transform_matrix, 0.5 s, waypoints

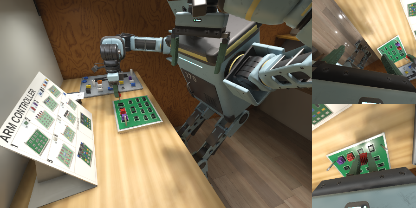R 501 -153 912, 0 0 -100, -28 -96 0, 21. L 354 242 1160, 0 0 -100, 52 -86 0, 110. Base. Camera 630 556 1293, -38 -75 -54, -89 45 0
right matrix: 0.961 -0.276 -0.001 0.501 -0.276 -0.961 -0.005 -0.153 0.000 0.005 -1.000 0.912; gripper: 0.021
left matrix: 0.856 0.518 -0.002 0.354 0.518 -0.856 0.000 0.242 -0.001 -0.001 -1.000 1.160; gripper: 0.110
base: 0.000 0.000 0.000

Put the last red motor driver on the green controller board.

right matrix: 0.989 -0.147 -0.003 0.495 -0.147 -0.989 0.001 -0.133 -0.004 0.000 -1.000 0.864; gripper: 0.012
left matrix: 0.856 0.518 -0.001 0.355 0.518 -0.856 0.000 0.241 -0.001 0.000 -1.000 1.160
